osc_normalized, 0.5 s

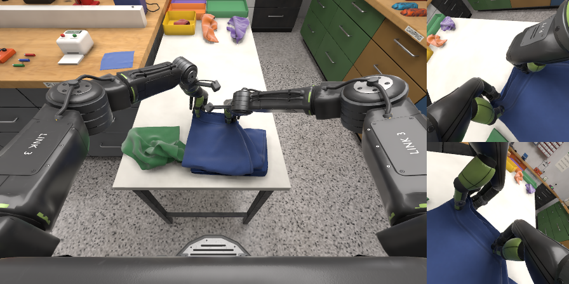R 607 -63 55, 0 0 -100, 99 11 0, 0, tips 13 44 125, 21 48 125, 3 49 126, -13 47 122, -28 49 109. L 615 58 87, -29 12 -95, -87 39 31, 1, tips 16 -40 123, 22 -57 125, 4 -56 125, -12 -51 122, -27 -54 109. Base. Head 0 55. Camera 98 0 630, 57 0 -82, 0 -100 0

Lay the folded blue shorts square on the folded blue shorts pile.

[0.057, 0.003, -0.020, 0.000, 0.000, 0.000, 0.99, 0.000, 0.000, 0.000, 0.000, 0.000, 0.000, 0.000, 0.000, 0.000, 0.000, 0.000, 0.000, 0.000, 0.000, 0.000, 0.000, 0.000, 0.000, 0.000, 0.000, 0.000, 1.00, 0.000, 0.000, 0.000, 0.000, 0.000, 0.000, 0.000, 0.000, 0.000, 0.000, 0.000, 0.000, 0.000, 0.000, 0.000, 0.000, 0.000, 0.000, 0.000, 0.000]
